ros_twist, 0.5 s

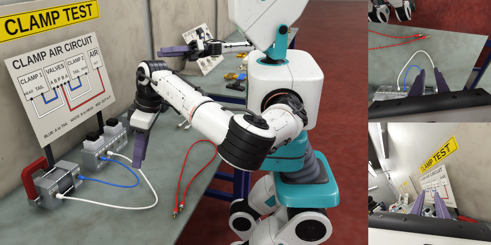R 489 -236 346, 79 61 10, 56 -63 -54, 30. L 438 320 193, 24 0 -97, 1 100 0, 30. Base. Camera 177 1015 677, 16 -87 -46, -99 -16 -4

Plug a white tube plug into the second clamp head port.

right_twist: {linear: {x: 0.061, y: -0.077, z: -0.117}, angular: {x: 1.24, y: 1.33, z: -0.60}}
right_gripper: {position: 0.030}
left_twist: {linear: {x: 0.000, y: 0.000, z: 0.000}, angular: {x: 0.00, y: 0.00, z: 0.00}}
left_gripper: {position: 0.030}
cmd_vel: {linear: {x: 0.000, y: 0.000}, angular: {z: 0.000}}
